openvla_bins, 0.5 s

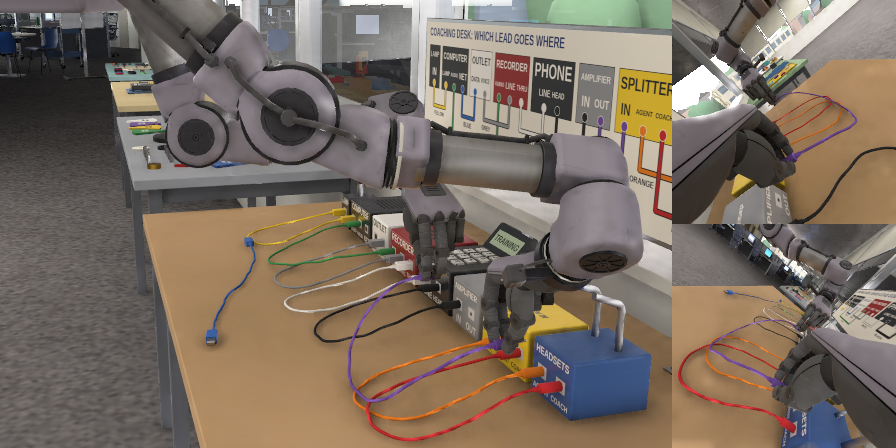R 197 133 980, -7 89 46, -30 -46 84, 7, tips 15 36 124, 21 57 125, 5 58 125, -12 43 55, -28 40 51. L 134 68 1224, 6 100 4, -24 -3 97, 7, tips 15 -37 124, 21 -58 125, 5 -58 125, -12 -43 55, -28 -40 51. Base. Camera 1291, 0 -97 -26

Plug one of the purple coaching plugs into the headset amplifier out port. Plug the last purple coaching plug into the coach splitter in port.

128 128 128 128 128 128 0 128 128 128 128 128 128 128 128 128 128 128 128 128 128 128 133 162 137 131 132 114 0 128 128 128 128 128 128 128 128 128 128 128 128 128 128 128 128 128 128
